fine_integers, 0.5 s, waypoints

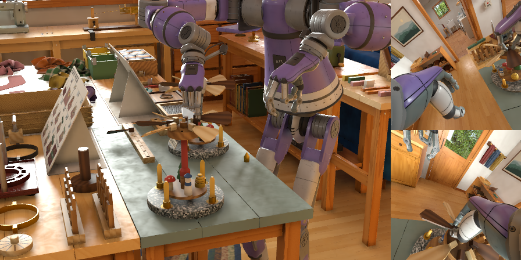R 523 56 263, 1 7 -100, 84 54 4, 0, tips 15 36 124, 16 56 125, 6 45 63, -11 43 55. L 517 324 327, 1 -2 -100, -94 34 -2, 44, tips 15 -17 124, 23 -76 125, 7 -76 125, -10 -40 66. Base. Camera 1581 1000 701, -70 -63 -32, -67 75 -2
52326,5627,26346,-14982,-27299,-938,9,1522,3580,12362,1606,5643,12489,613,4536,6254,-1077,4327,5534,51723,32361,32702,-18030,25685,-326,4403,1508,-1728,12399,2349,-7625,12491,653,-7638,12491,-986,-4023,6554,0,0,0

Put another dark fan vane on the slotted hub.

52330,5631,25496,-14868,-27254,-865,0,1958,5996,11351,2102,3181,11310,607,4532,6236,-1080,4330,5526,51714,32373,32735,-17919,25768,-330,4402,1495,-1739,12399,2346,-7629,12488,650,-7642,12488,-988,-4032,6529,3,0,0
